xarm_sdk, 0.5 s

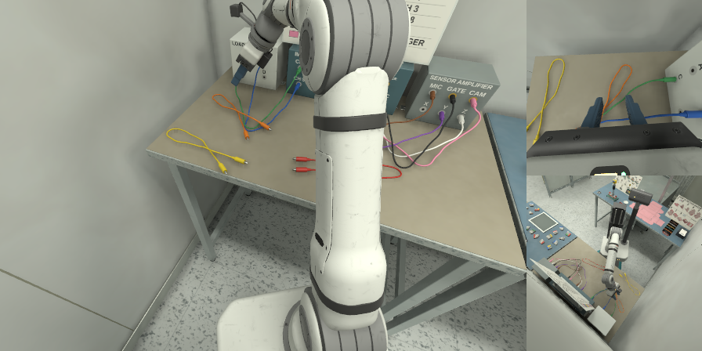R 694 86 113, 26 46 -85, 87 -48 1, 39. Base. Head -10 49. Camera 0 137 475, 64 -11 -76, -17 -98 0
arm.set_servo_cartesian([693.9, 85.9, 113.4, 179.4, -32.2, 61.4])
arm.set_gripper_position(301)
base.move(0.0, 0.0, 0.0)
head.move(-10.0, 49.2)

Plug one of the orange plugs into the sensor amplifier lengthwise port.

arm.set_servo_cartesian([660.6, 79.6, 103.1, 179.7, -32.8, 97.5])
base.move(-0.2, 0.0, 0.0)
